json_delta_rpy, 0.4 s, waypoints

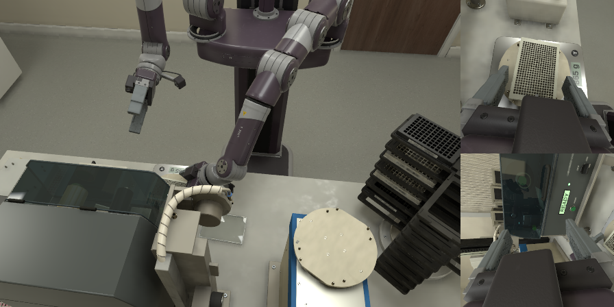R 498 -294 332, 97 -3 -25, -25 -30 -92, 94. L 524 -213 73, -7 -74 -67, -99 10 -1, 94. Camera 1043 29 920, -62 -10 -78, -13 99 -2

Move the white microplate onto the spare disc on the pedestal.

{"right": {"position": {"x": 0.2, "y": 0.0, "z": -0.2}}, "left": {"position": {"x": -0.3, "y": -3.6, "z": -18.5}, "rotation": {"roll": -0.1, "pitch": -0.2, "yaw": 0.2}}}
